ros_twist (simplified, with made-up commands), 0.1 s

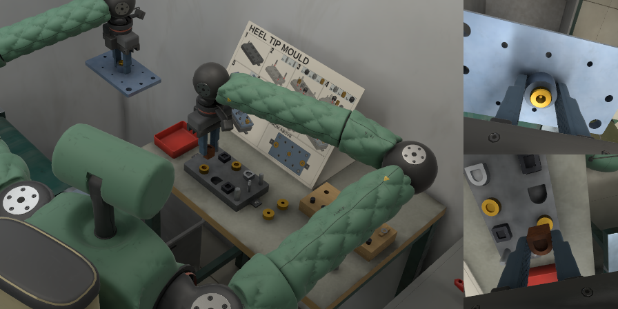R 548 89 110, 0 -1 -100, -97 24 0, 26. L 674 474 132, 0 0 -100, -25 -97 0, 34. Camera -594 -631 1283, 65 37 -66, 54 -84 6

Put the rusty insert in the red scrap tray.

right_twist: {linear: {x: 0.095, y: 0.179, z: -0.011}, angular: {x: 0.00, y: 0.00, z: 0.00}}
right_gripper: {position: 0.000}
left_twist: {linear: {x: 0.000, y: 0.001, z: 0.000}, angular: {x: 0.00, y: 0.00, z: 0.00}}
left_gripper: {position: 0.024}
